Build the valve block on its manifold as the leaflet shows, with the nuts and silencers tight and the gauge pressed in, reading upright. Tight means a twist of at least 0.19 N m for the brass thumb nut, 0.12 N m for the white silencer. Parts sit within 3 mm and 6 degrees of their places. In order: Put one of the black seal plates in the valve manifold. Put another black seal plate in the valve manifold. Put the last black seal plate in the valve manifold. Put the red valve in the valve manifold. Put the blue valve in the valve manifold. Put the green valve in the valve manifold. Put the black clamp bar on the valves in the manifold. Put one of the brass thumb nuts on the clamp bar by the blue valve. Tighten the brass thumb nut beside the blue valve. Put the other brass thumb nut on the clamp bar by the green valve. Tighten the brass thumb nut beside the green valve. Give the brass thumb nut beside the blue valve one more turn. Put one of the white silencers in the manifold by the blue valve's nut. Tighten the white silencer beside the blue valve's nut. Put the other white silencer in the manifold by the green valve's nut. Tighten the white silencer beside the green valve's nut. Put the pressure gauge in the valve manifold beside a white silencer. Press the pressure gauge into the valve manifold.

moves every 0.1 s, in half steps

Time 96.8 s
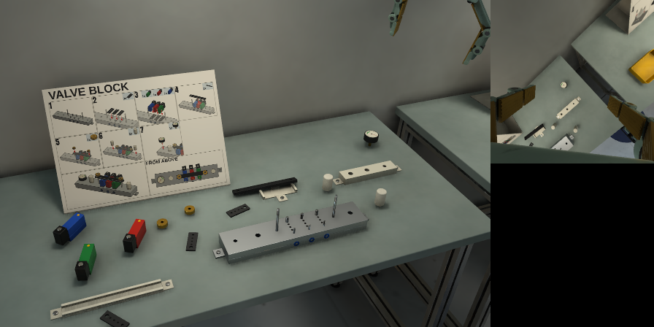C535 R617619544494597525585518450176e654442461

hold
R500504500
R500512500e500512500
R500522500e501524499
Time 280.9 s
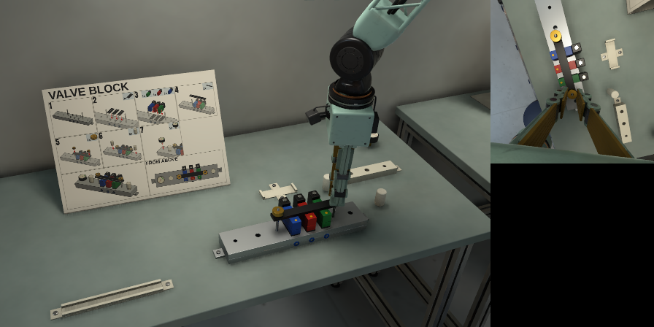C535 R556677473501600500514500599023e616497440

R500498500500532500500
hold
hold
hold
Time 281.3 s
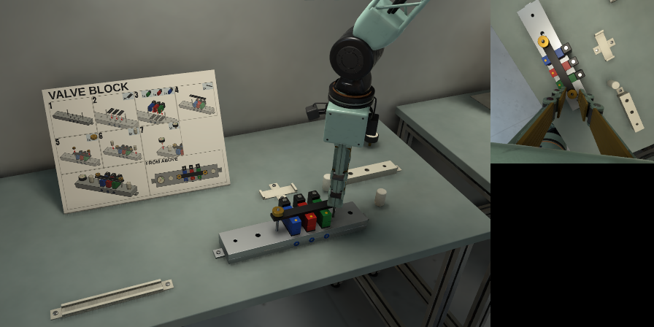C535 R556677473501600500528500596033e616496440

hold
hold
hold
R500500500500466500500
R500500500500432500500
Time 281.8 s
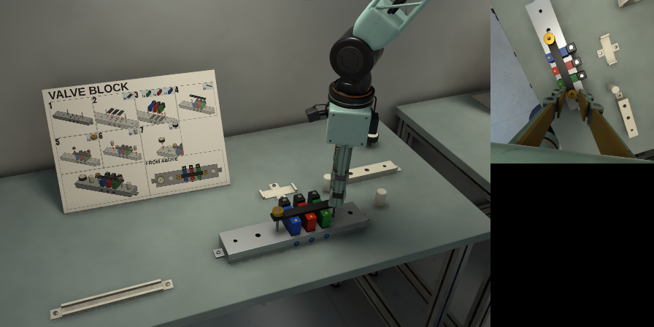C535 R556677473501600500510500599033e616496440

R500500500500422500500
R500500500500422500500
R500500500500422500500
R500500500500422500500
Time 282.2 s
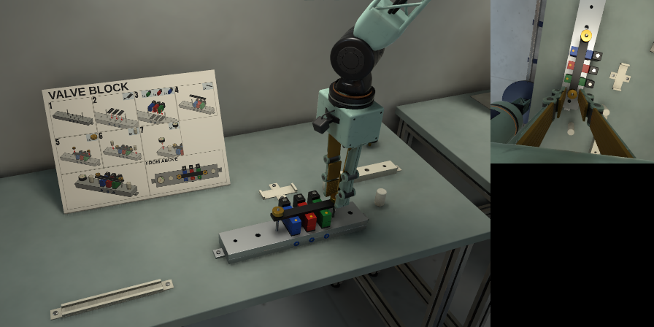C535 R556677473500600501452500588033e616496440

R500500500500420500500
R500500500500420500500
R500500500500422500500
R500500500500422500500
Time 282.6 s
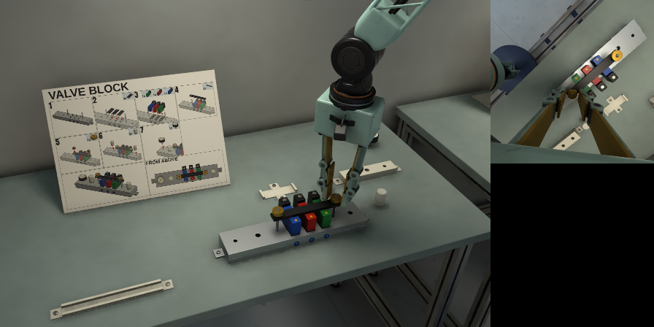C535 R556677473500600501410500544033e616496440

R500500500500422500500
R500500500500422500500
R500500500500422500500
R500500500500422500500
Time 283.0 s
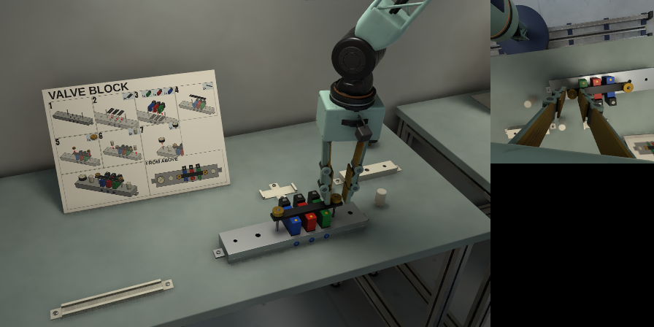C535 R556677473499600500401500485033e617496440

R500500500500422500500
R500500500500420500500
R500500500500420500500
R500500500500422500500
